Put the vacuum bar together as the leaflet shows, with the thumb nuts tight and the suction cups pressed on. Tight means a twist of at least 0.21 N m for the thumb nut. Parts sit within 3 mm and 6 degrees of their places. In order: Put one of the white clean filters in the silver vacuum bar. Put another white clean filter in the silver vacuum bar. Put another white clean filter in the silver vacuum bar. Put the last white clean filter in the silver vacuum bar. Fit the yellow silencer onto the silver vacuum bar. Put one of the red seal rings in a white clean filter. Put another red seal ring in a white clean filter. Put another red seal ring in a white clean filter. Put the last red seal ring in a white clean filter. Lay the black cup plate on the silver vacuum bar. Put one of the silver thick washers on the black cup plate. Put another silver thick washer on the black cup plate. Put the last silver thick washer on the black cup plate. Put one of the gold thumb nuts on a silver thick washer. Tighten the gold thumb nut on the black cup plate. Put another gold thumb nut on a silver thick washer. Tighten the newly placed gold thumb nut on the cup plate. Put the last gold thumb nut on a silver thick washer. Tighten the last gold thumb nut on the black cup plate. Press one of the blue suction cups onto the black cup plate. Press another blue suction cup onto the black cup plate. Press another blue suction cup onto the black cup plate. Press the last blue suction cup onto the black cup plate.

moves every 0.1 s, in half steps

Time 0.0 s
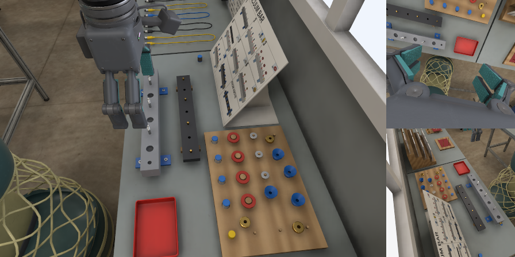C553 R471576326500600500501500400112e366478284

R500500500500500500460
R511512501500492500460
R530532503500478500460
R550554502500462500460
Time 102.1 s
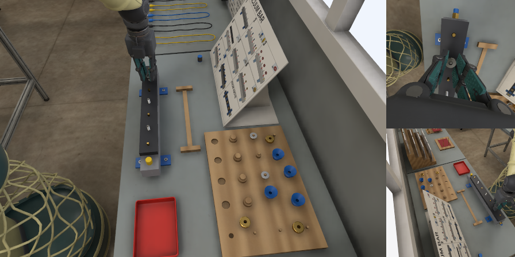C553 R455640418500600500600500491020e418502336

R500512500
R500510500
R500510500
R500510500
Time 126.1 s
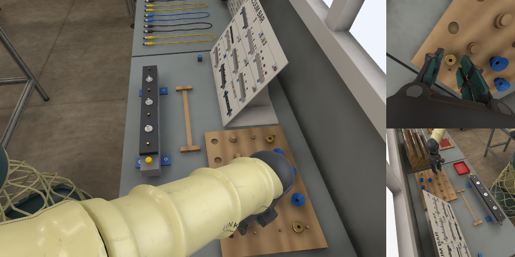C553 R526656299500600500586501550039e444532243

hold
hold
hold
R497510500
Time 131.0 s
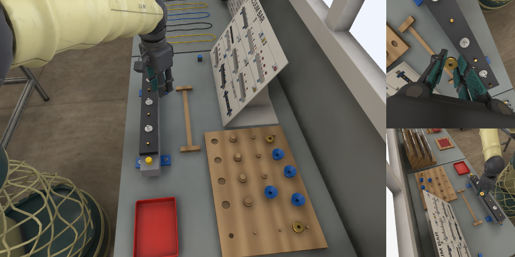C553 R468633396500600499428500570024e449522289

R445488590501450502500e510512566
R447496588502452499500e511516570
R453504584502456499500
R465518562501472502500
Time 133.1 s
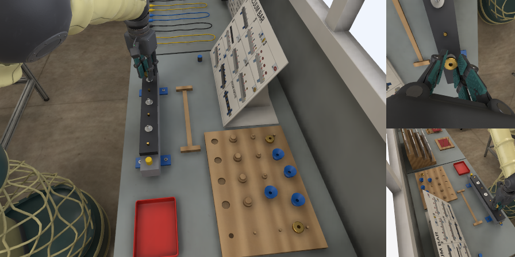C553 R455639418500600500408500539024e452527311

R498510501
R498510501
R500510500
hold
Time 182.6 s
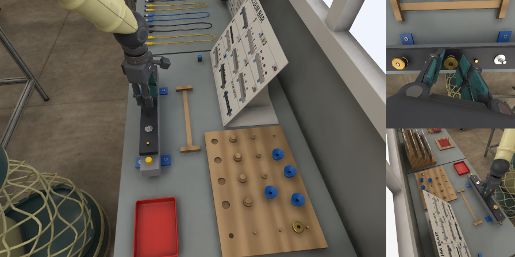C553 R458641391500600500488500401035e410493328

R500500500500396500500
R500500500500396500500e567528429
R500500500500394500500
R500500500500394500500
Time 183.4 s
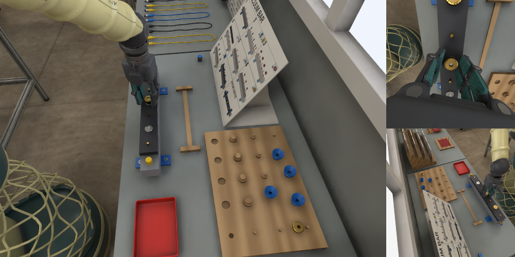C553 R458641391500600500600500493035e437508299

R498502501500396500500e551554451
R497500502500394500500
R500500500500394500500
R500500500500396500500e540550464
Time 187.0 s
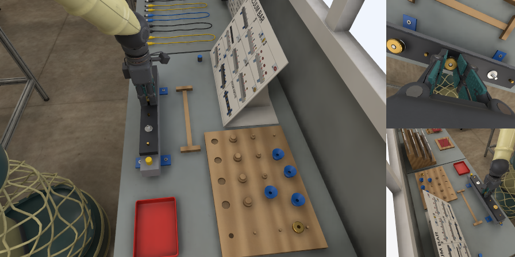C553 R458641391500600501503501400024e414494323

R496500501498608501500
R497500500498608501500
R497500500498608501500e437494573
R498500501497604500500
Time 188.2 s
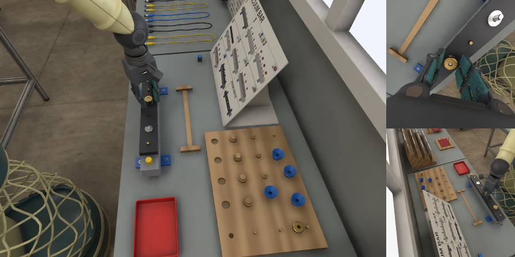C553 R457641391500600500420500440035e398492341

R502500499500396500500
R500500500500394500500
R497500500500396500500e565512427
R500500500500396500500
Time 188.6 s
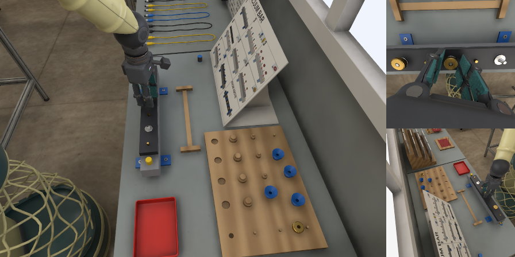C553 R458642391500600500488500401035e412493326

R502500499501394502500
R498500501501394502500
R498500501500396500500e560532434
R498498501500396500500
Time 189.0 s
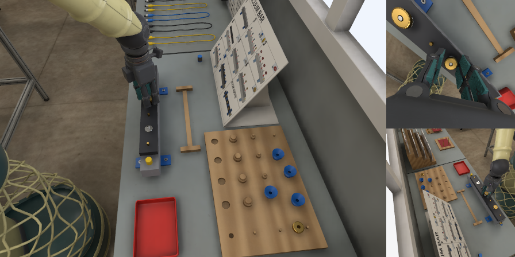C553 R458641391500600500564500423035e425499311

R498500501500396500500
R500500500502396499500e559546442
R498502501500394500500
R500500500500396500500
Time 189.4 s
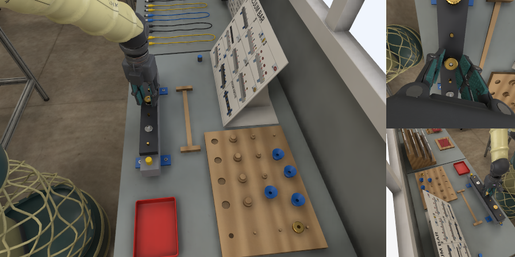C553 R458641391500600500600500493035e438509298

R500500500500396500500e551554451
R498500501500394500500
R500502500500394500500
R500500500500394500500e539550465
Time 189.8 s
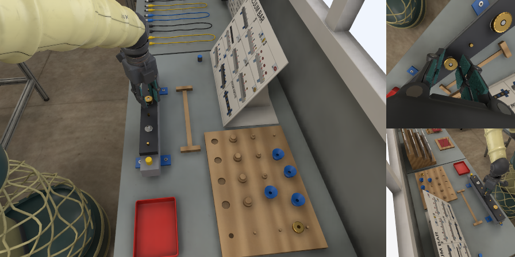C553 R458642391500600500574500568035e448520289

R498500501500396500500
R500500500500396500500e531548471
R500500500500394500500
R498500501500394500500
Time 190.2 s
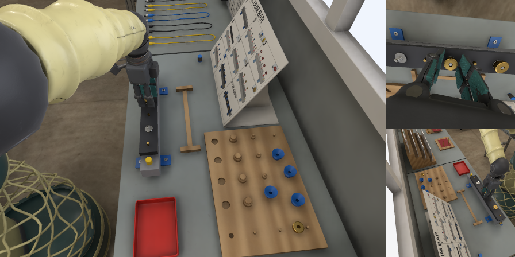C553 R458642390500600500502500600035e455531283

R498500501500396500500e524542479
R498500501500396500500
R500500500500394500500e522540483
R500500500500400500465
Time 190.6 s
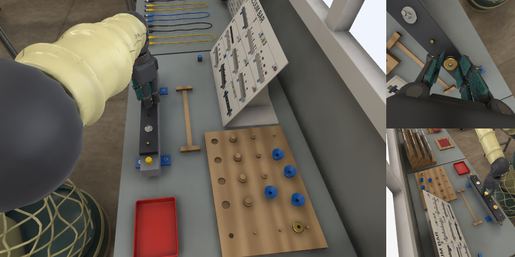C553 R458641391500600500429500570035e460539279

R498502501500434500500
hold
R498500501500534500500e497494502
R498500501501582502500
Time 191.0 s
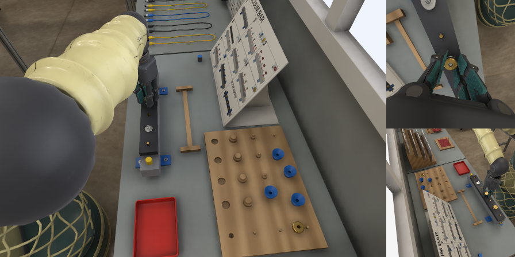C553 R458642391500600500417500556024e461541278

R498500501501600502500
R498500501500602500500e481464517
R498500501498604501500
R498498501498608501500e477460520
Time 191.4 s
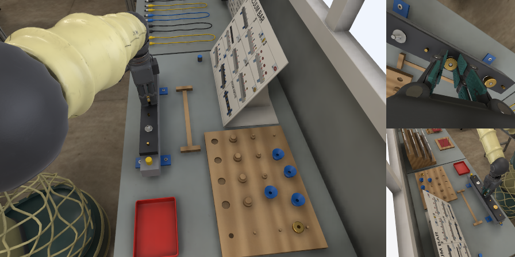C553 R458642391500600500481500598024e457533281

R498498501500608500500
R497498500500608500500e471454525
R497498500500608500500
R497498500500608500500e466452531
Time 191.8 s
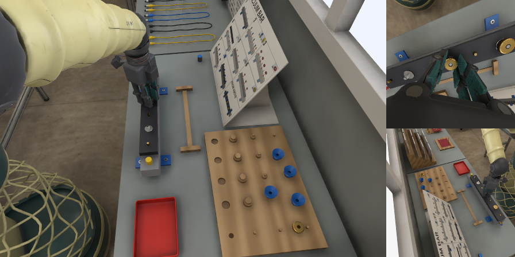C553 R458642391500600501560500580024e450523287

R497498500500608500500
R497498500498606501500e459450539
R497498500498606501500
R497498500498608501500e451450548
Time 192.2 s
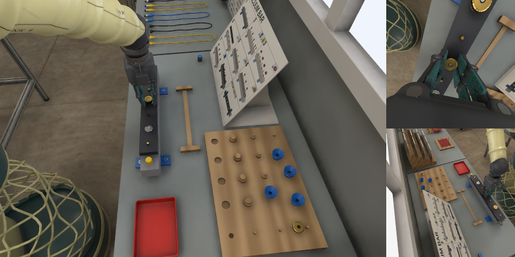C553 R458642391500600501599500511024e441512295

R497498500498608501500
R497498500498608501500e444454558
R497498500498608501500
R497498500498608501500e440460563
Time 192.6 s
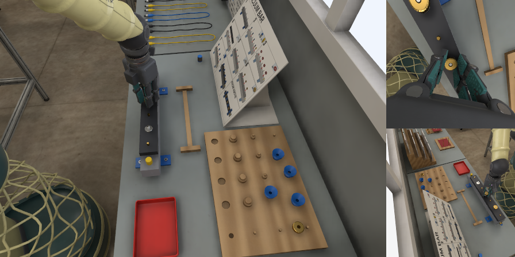C553 R458642391500600501575501434024e429502307

R497498500498608501500
R497498500498608501500
R497498500498608501500e438474570
R496498501498608501500
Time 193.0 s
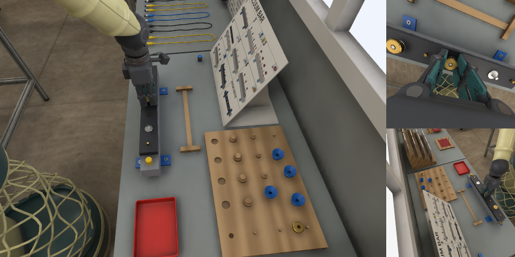C553 R458642391500600501502501400024e416495322

R497498500498608501500
R497498500498606501500e439488572
R497498500498606501500
R497498500498604501500e439498569
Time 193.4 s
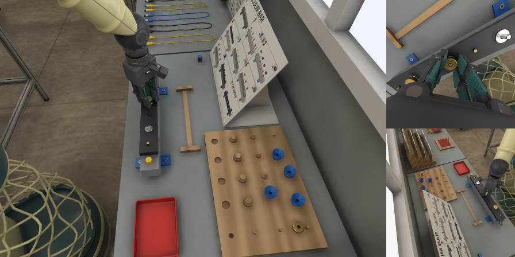C553 R458642391500600501428501431024e402492337

R498498501497570500500
R498498501497528500500
hold
hold
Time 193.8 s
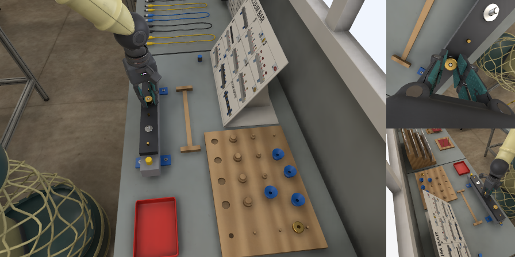C553 R458642391500600501410501457024e397492343

R498498501498492501514
R498498501498480501511
R498498501500446500500
R499500498500412500500e552502440
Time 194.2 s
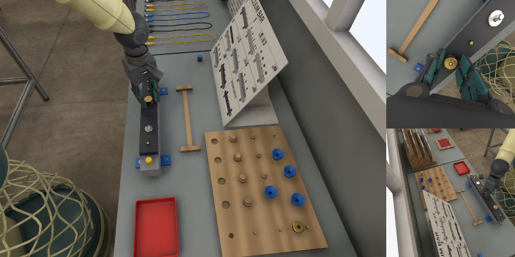C553 R458642391500600500420500439035e399492340

R499502498500396500500
R500502500500394500500
R498500501500394500500e565516430
R500498500500394500500
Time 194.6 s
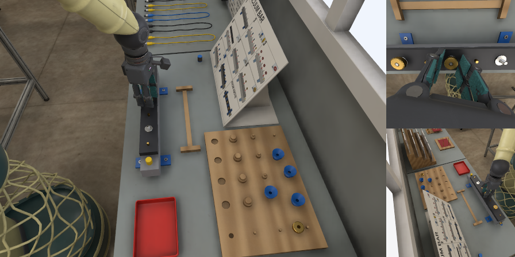C553 R457642391500600500489500401035e413494325

R502500499500394500500
R500502500500394500500e565532433
R500500503500394500500
R498500501500396500500
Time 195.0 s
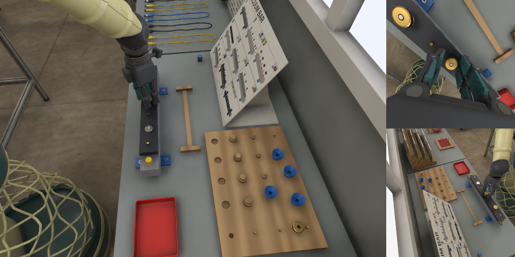C553 R458642391500600500565500424035e427500310

R500500500500396500500e561544438
R498500501500394500500
R500500500500394500500
R499500498500394500500e553554447
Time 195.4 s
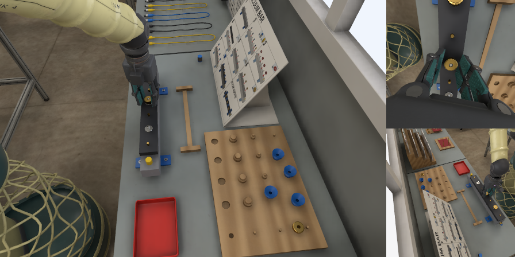C553 R458642391500600500600500496035e439510298

R500500500500394500500
R500502500500394500500
R498500501500394500500e540552464
R498500501500394500500
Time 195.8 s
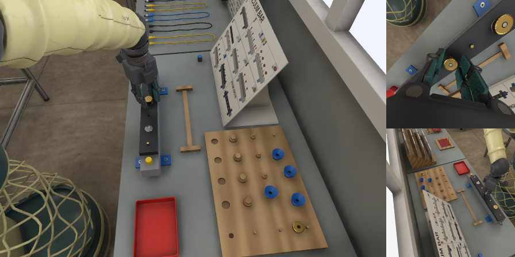C553 R458642391500600500571500570035e449522288

R500500500500394500500
R500500500500394500500e531548471
R497500500500394500500
R499502498500394500500
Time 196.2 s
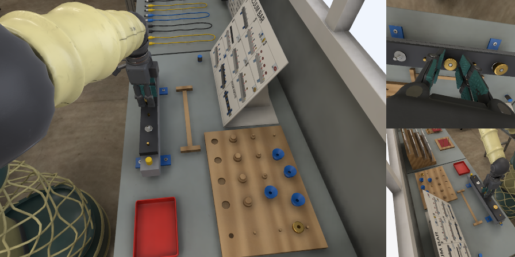C553 R458642391500600500498500600035e456532282

R500500500500394500500e524542482
R500500503500394500500
R501500502500396500500e519540485
R500500500500402500500
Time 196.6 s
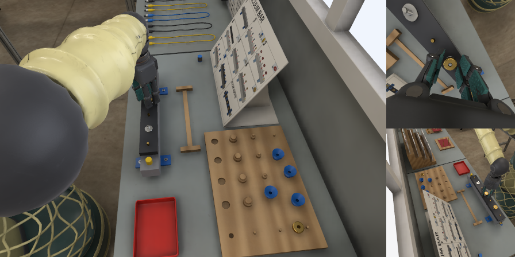C553 R458642391500600500426500567035e460541278

R500498500500438500500
R497498500500478500500
hold
R498500501500500500484
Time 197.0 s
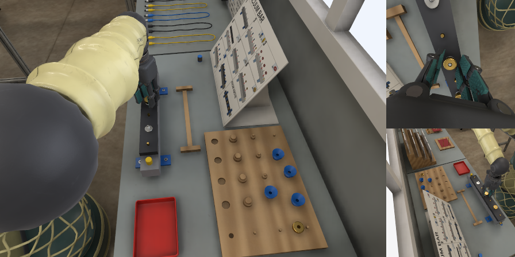C553 R458642391500600500410500544035e461543277

hold
hold
hold
hold
R498500501500500500494
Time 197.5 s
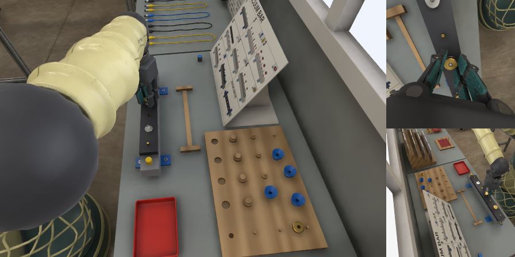C553 R458642391500600500410500544025e461543277

hold
hold
R497500500500542500500e497492502
R497500500501586502500
R497500500501602502500
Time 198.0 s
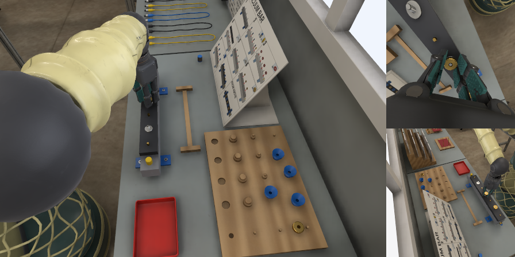C553 R458642391500600501436500577025e460540278

R497500500498602501500e484466515
R498500501498602501500
R498500501501602502500
R498500501500602500500e478464517
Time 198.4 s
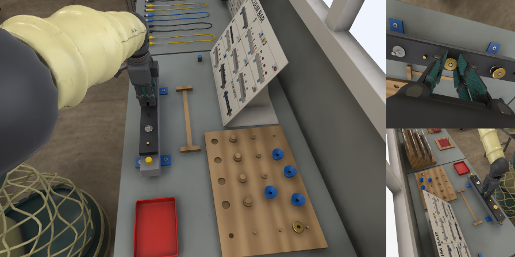C553 R458642391500600500508500600025e456532282

R498500501500600500500
R498500501500600500500
R498500501500602500500e471456527
R498500501500602500500
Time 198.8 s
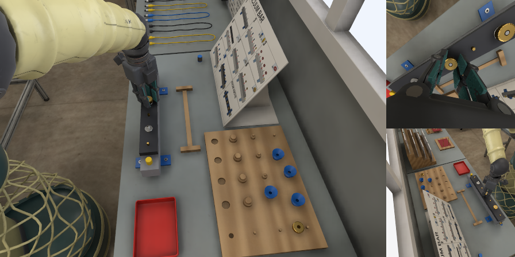C553 R458642391500600500576500565025e450523287

R498500501500600500500
R498500501500600500500e462454536
R498500501500602500500
R498500501500602500500
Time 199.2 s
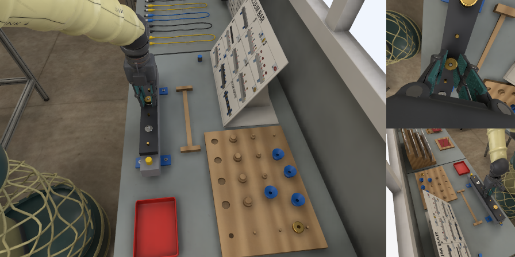C553 R458642391500600501600500493025e441512295

R498500501500600500500e452456546
R498500501498590501500
R498500501498582501500
R498500501500578500500e457468546
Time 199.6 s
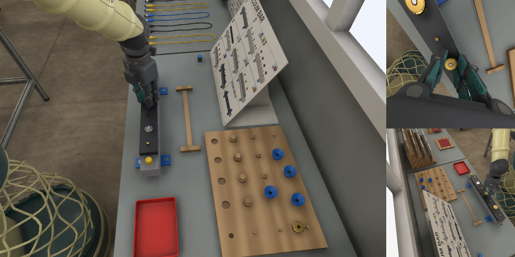C553 R458642391500600501573500432025e431503305

R498498501500578500500
R498500501498578501500
R498500501498576501500e456476548
R498498501500576500500
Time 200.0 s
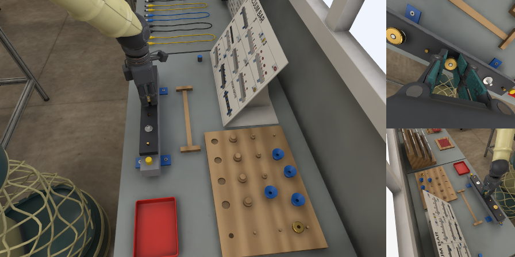C553 R458642391500600501523501403025e422497316

R498498501500574500500e457480546
R498498501500558500500
R500500500500494500500
hold
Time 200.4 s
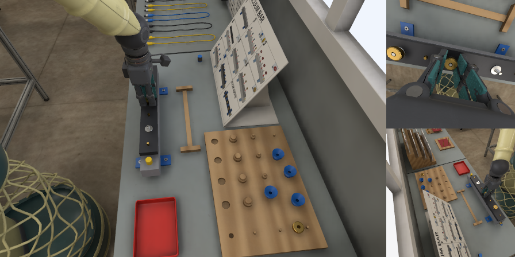C553 R458642391500600500503500400025e416495321

R500500500
hold
hold
R500500500500498500514
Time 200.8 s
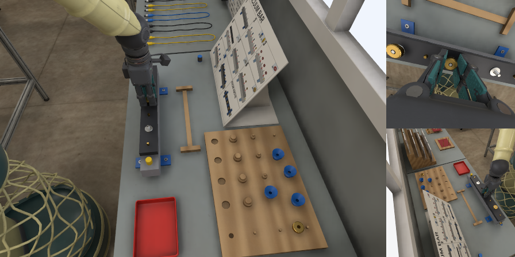C553 R458642391500600500504500400025e417495320

R500500500500498500513
hold
hold
hold
hold
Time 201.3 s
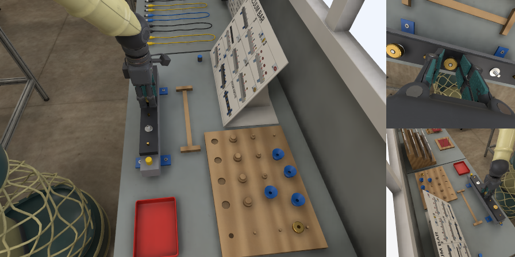C553 R458642391500600500505500400038e417495320

R500480500
R505464496
R519468483
R538486464500498500504
